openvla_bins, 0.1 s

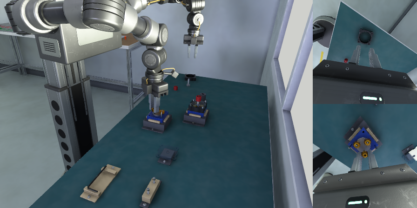R -8 16 895, -1 88 47, 60 38 -70, 19. L 212 -288 1333, -1 88 47, 100 6 -8, 26. Base. Camera 515, 1 -88 -47

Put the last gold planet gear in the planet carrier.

128 130 129 128 128 128 0 128 128 128 128 128 128 60 128 128 128
